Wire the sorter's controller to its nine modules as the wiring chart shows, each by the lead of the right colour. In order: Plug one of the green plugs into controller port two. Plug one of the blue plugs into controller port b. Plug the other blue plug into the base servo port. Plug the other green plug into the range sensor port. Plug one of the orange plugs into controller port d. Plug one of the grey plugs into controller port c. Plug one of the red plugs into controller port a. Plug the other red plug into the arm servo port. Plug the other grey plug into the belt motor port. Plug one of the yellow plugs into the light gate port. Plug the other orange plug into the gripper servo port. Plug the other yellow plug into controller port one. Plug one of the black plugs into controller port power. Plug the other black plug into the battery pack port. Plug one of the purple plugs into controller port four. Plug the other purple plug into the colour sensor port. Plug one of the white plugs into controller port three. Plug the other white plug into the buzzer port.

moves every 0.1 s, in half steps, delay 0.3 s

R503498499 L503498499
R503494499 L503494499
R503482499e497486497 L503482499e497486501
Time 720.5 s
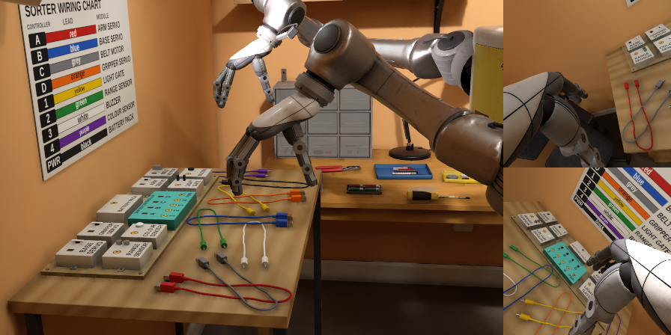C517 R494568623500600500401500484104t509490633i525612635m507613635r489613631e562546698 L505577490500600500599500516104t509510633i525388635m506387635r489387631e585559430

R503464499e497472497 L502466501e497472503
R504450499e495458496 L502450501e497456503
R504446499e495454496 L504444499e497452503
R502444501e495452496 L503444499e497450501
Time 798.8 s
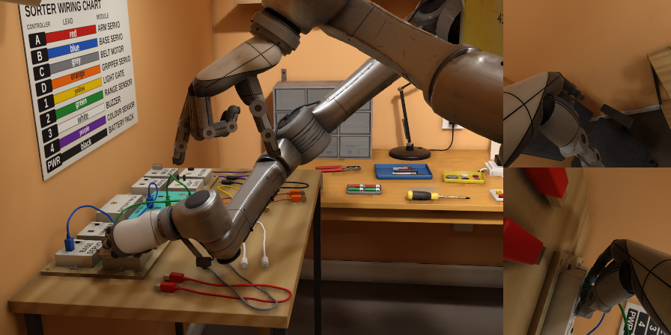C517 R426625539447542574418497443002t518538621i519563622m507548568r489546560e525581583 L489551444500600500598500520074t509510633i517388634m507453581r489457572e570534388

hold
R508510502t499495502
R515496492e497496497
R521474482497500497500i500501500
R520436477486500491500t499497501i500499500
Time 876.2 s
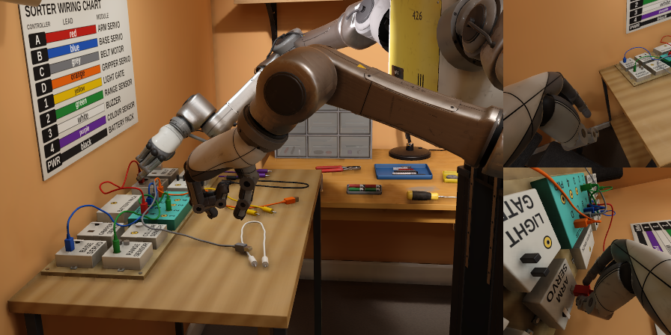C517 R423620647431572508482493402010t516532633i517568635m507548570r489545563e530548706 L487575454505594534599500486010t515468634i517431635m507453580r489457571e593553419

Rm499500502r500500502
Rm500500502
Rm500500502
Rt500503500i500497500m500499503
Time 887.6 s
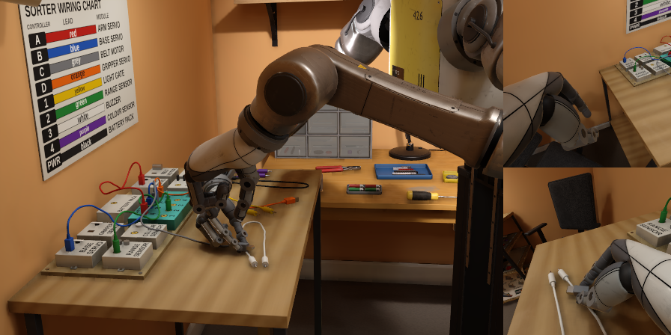C517 R487632553554571455435501424000t516537635i519559636m506547577r489543568e522588671 L487575454505594534599500486010t515468634i517431635m507453580r489457571e593553419

R501462503t504535483i507460479m500500497r500501497
R501458503t503527489i506467485m500500497r500501497
R501464503t502522492i504472489m500500497r500501497
R502478501t502523491m500500497
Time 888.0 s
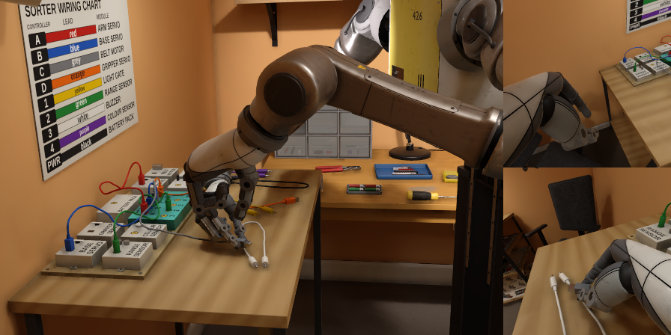C517 R487628552554571454435501424000t517541634i517562637m506547573r489544564e521587671 L487575453505594534599500486010t515468634i517431635m507453580r489457571e593553419

Rt503525490i504474489m500500497r500501498
R501496503t503526490m500501498r500502499
Rt503525490
Rt503526490
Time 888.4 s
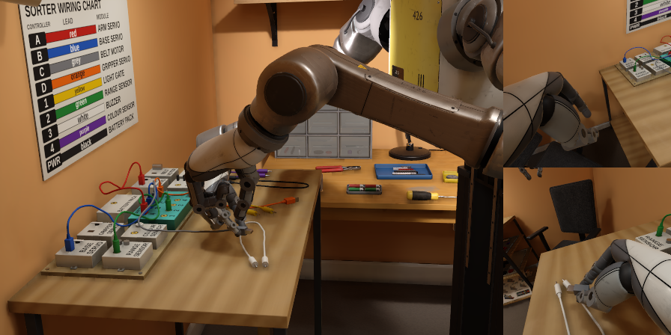C517 R487622552554571454435501424000t516538635i519561637m507548569r489545561e520585672 L487575453505594534599500486010t515468634i517431635m507453580r489457571e593553419

Rt504526490
R502492501499502502500t502517494i502483494
R502472501501504503500t500504499i500496499
R502446507504504506500t500499500i500501500
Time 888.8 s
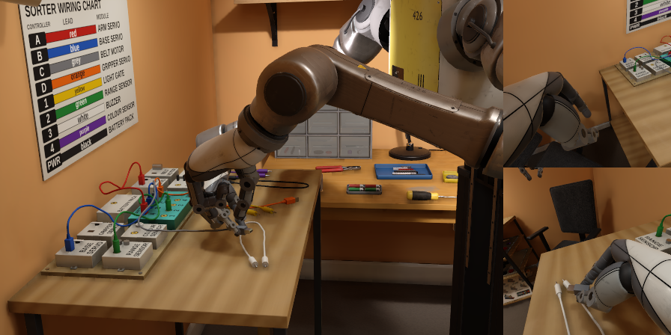C517 R487622553554571454435501424000t516538635i518561637m507548568r489547560e520585673 L487575453505594534599500486010t515468634i517431635m507453580r489457571e593553419

R498420525508506509500
R493410546510510509500t500499500
R488420574509510511500i500500499
R484438596509510511500t500497499i500503499
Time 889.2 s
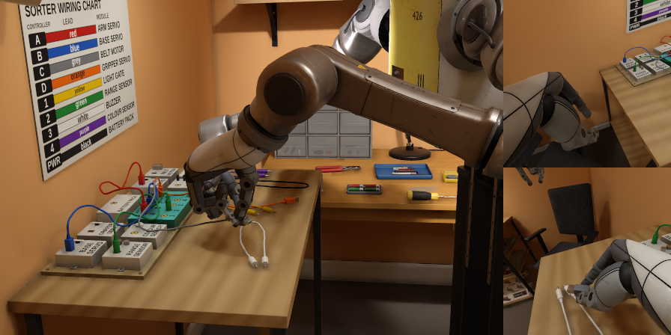C517 R487615553551573455433500426003t516536635i518563637m507549568r489547560e520584674 L487575453505594534599500486010t515468634i517431635m507453580r489457571e593553419

R481456610511510510500t499494499i499508498m500498503r500498504
R477466615511510510500t499493499i498509499m500498505r500497507
R477472615512510508500t499496500i498505500m500499508r500497507
R477470615512510508500t500499500i499501500m500500507r500499506
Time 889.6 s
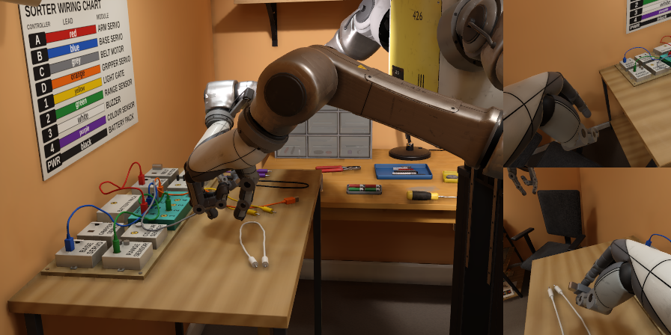C517 R484601566542580456428499431005t516535635i518563636m507549568r489547560e521574686 L487575453505594534599500486010t515468634i517431635m507453580r489457571e593553419

R479470615512510508500t500502500i500498500m500500504r500500504
R478470613511510510500t500503500m500500502r500500503
R477472615512510508500m500500502
R479472611512510508500
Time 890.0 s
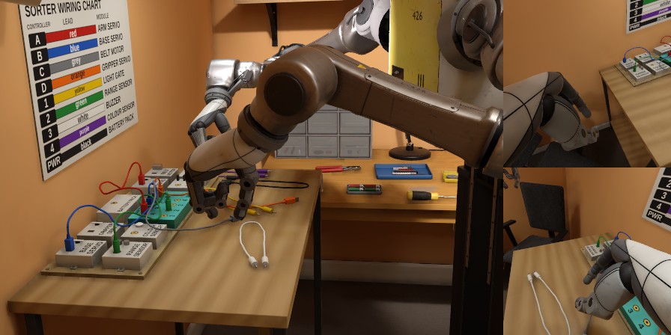C517 R479594593532586461422500437014t515529634i516571636m507546576r489544569e529558702 L487575454505594534599500486010t515468634i517431635m507453580r489457571e593553419

R479472604512510508500m500500502
R482474593512510508500m500501502
R485480577511508506500
R490486558507506504500
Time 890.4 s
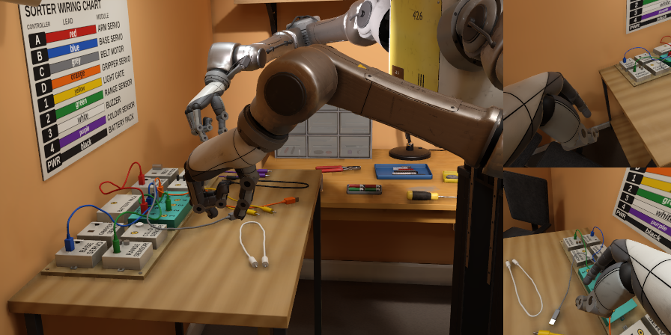C517 R473588616523591466418499443010t515532634i516570636m507546578r489543571e540538714 L487575454505594534599500486010t515468634i517431635m507453580r489457571e593553419

R495492530
R499496510502500501500
hold
hold
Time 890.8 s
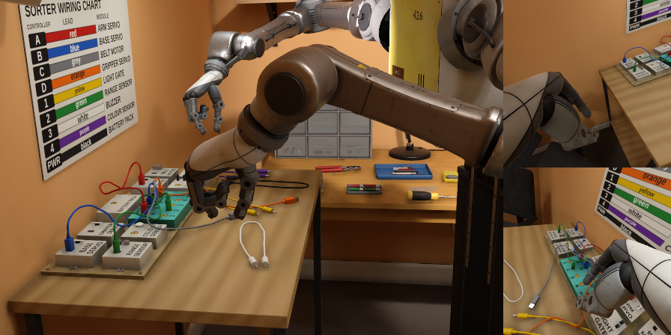C517 R470585631517594470415499448011t515532634i516570636m507547580r489543571e547523718 L487575454505594534599500486010t515468634i517431635m507453580r489457571e593553419

R504498499
hold
R502506492498490499500
R499516483497478497500
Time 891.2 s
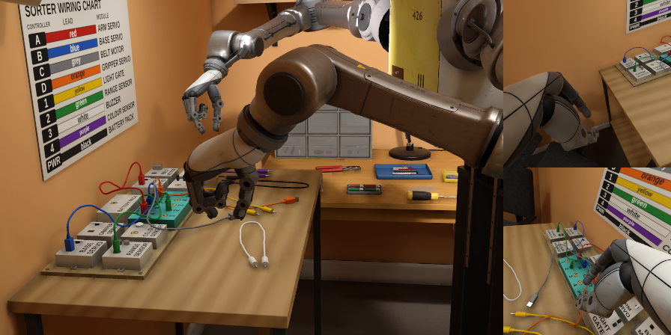C517 R470585631518594471415500447011t515532634i516570636m507547580r489543571e547522718 L487575454505594534599500486010t515468634i517431635m507453580r489457571e593553419

R497526472496464494500
R498534461494452494500
R498538455492444491500
R498538453492442491500
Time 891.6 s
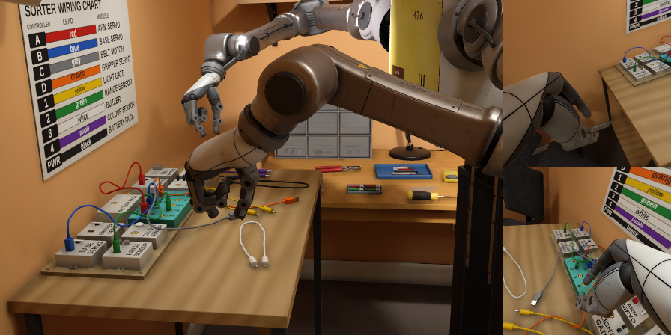C517 R470587629522593471421500439011t515532634i516570636m507547580r489543571e545525717 L487575454505594534599500486010t515468634i517431635m507453580r489457571e593553419

R498538453493442489500
R501540452495442490500
R500538449497442489500
R500536449497442489500
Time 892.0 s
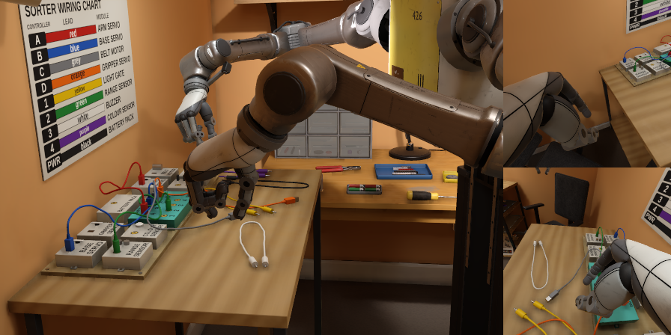C517 R470595620537590478450500413010t515532634i516570636m507547580r489543571e532542709 L487575454505594534599500486010t515468634i517431635m507453580r489457571e593553419

R500536448499442489500
R500536448501444490500
R501534446503444490500
R502530444504444489500
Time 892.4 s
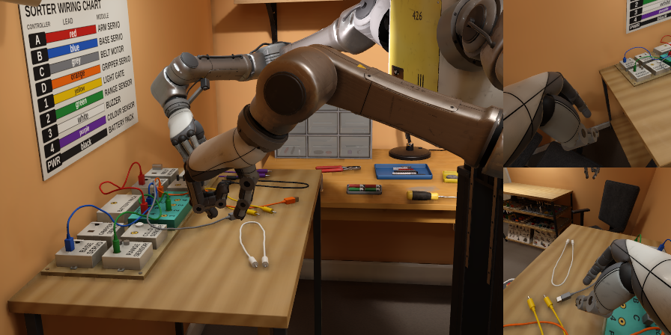C517 R470604610551586494489499401010t515532634i516570636m507547580r489543571e516555693 L487575454505594534599500486010t515468634i517431635m507453580r489457571e593553419

R502526444503446490500
R502522448505450491500e443498385
R504518457506458494500e452482402
R505512466506466496500e462474422
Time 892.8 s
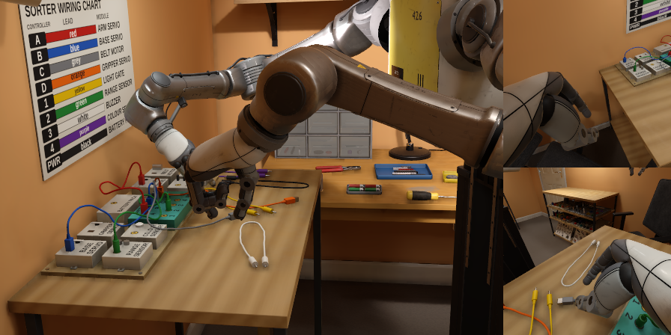C517 R470611600556581516529499404010t515532634i516570636m507547580r489543571e501562671 L487575454505594534599500486010t515468634i517431635m507453580r489457571e593553419

R504506480503480499500e476482450
R502502494500492500500e489492475
hold
hold
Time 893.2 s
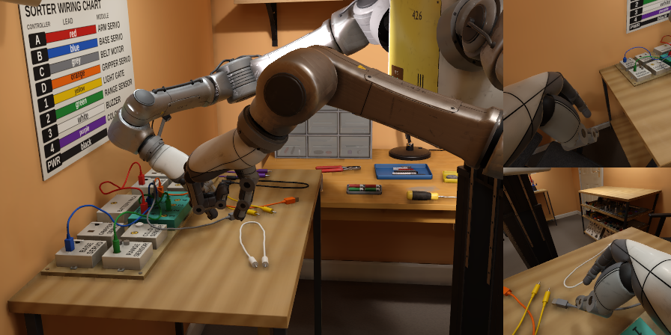C517 R471614592553578535555500416010t515532634i516570636m507547580r489543571e491560652 L487575453505594534599500486010t515468634i517431635m507453580r489457571e594553419

hold
R502498501
hold
R502500501
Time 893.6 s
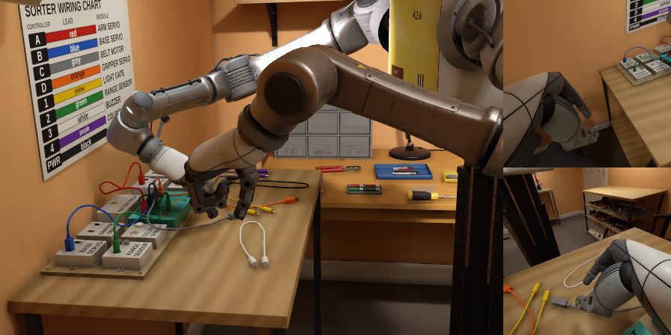C517 R470614591552578535556500417010t515532634i516570636m507547580r489543571e490558650 L487575454505594534599500486010t515468634i517431635m507453580r489457571e594553419

R502500501
hold
hold
R529500522
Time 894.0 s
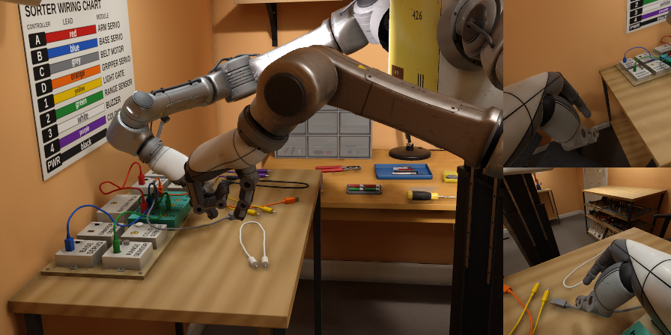C517 R470614591552578535556500417010t515532634i516570636m507547580r489543571e490558649 L487575453505594534599500486010t515468634i517431635m507453580r489457571e594553419

R556506541500502500500
R567528551
R558550546
R535566528
R511564510
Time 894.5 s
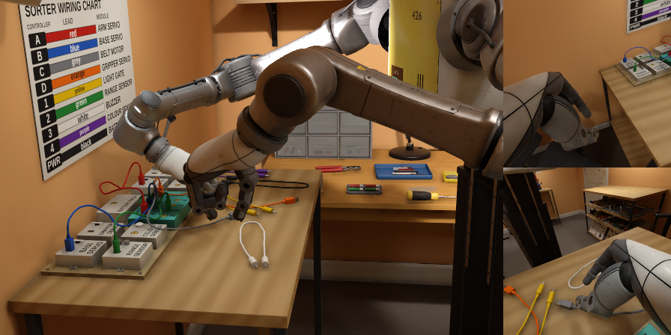C517 R475615594552578535556500417010t515532634i516570636m507547580r489543571e493560656 L487575453505594535599500486010t515468634i517431635m507453580r489457571e594553419

R500552500
R501534498
R502516501
R504504501499500502500
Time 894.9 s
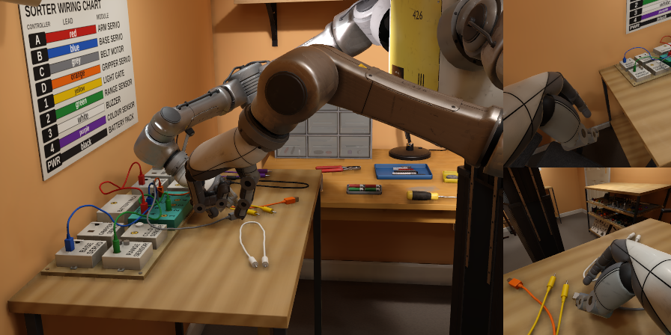C517 R483627600553578535555500417010t515532634i516570636m507547580r489543571e498566662 L487575454505594534599500486010t515468634i517431635m507453580r489457571e594553419

hold
hold
Rt500502500i500498500
Rt501505500i501495500
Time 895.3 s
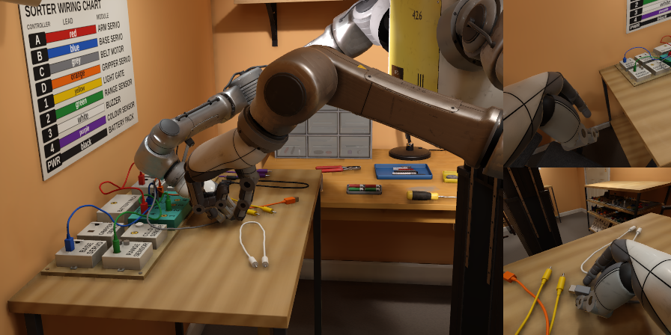C517 R483632600553578535555500417010t515532634i516570636m507547580r489543571e499568660 L487575454505594534599500486010t515468634i517431635m507453580r489457571e594553419

Ri501495500
Rt501505500i501494500
Rt501504500i500495500
Rt501504500i500494500
Rt501515495i502484494m500500499r500500499
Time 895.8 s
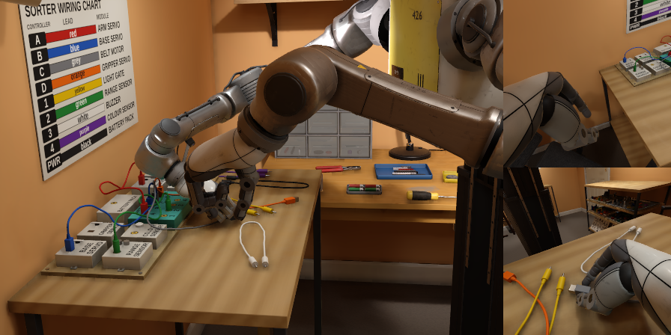C517 R483632600552578535555500417004t516536634i517565636m507547580r489543571e499568660 L487575454505594534599500486010t515468634i517431635m507453580r489457571e594553419

R501500503t504531486i506469484m500500496r500500497
R501498503t506543475i509459473
R501492503t506542476i509461475m500500497r500500497
R501482503t506543476i509459474m500500497r500500497
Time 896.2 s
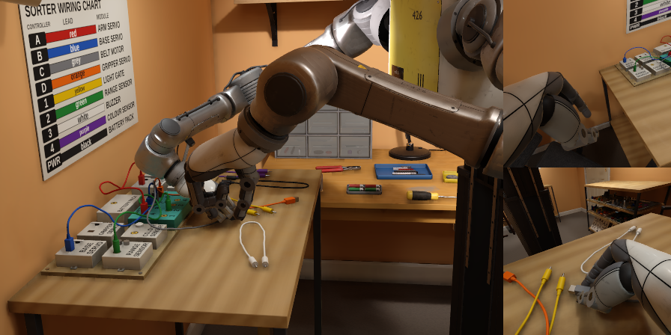C517 R483632600552578535555500417001t516537635i517562636m507547580r489543571e499568660 L487575453505594534599500486010t515468634i517431635m507453580r489457571e594553419

R501470503t505542477m500500497r500500497e492482506
R502456501t505541477i509457473m500500497r500501497
R501440503t505541477m500500497r500501497
R502430501t505541477m500500497r500501497
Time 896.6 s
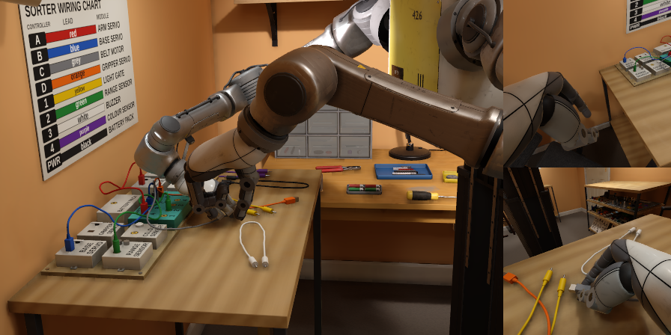C517 R483630600552578535555500417000t517540633i517562635m507547575r489544566e499568661 L487575454505594534599500486010t515468634i517431635m507453580r489457571e594553419

R501450503t505541477m500500497r500501497
Rt505541477m500500497
R501498503t505541477m500501497r500501498
Rt505541477r500501499
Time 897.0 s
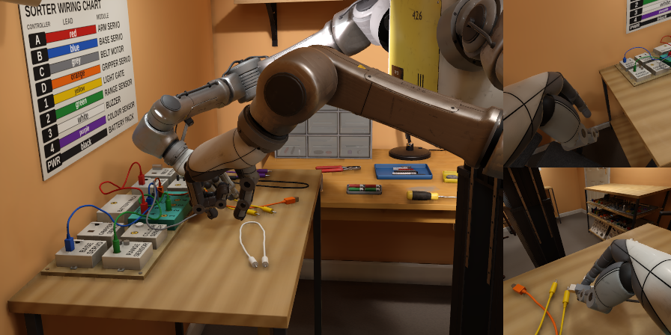C517 R483618600552578535555500417000t517540633i518562635m507548571r489545562e497562664 L487575454505594534599500486010t515468634i517431635m507453580r489457571e594553419

R501496503500502500500t505541477
R499482510496512507500t505541477r500501500
R492466518491524514500t505541477
R486450531487536521500t505541477
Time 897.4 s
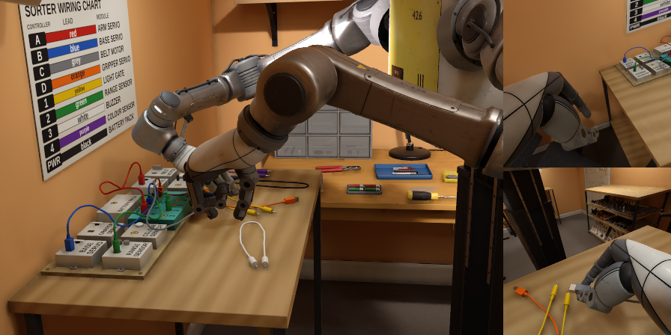C517 R483617600552578535555500417000t517540633i518562635m507548568r489546560e497561665 L487575454505594534599500486010t515468634i517431635m507453580r489457571e593553419

R481444540487544527500t505541477
R476446547488548530500t505541478
R473452552489550532500t505541478e563448596
R467464557491550533500t505540478
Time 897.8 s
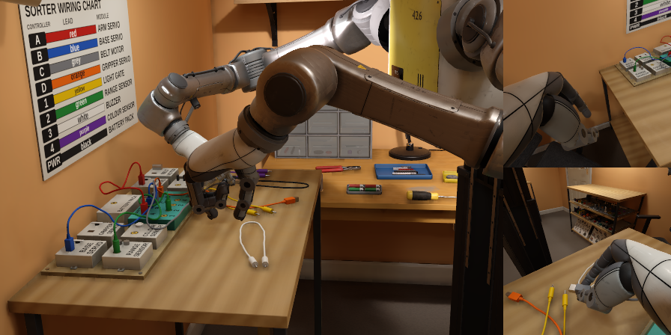C517 R480610603548585520539500408000t517540633i518562635m507549568r489547560e501557675 L487575454505594534599500486010t515468634i517431635m507453580r489457571e594553419

R464476560493548534500t504540478
R464488560498548533500t504540478
R464494560502550532500t504540478
R464498560506550533500t504540478
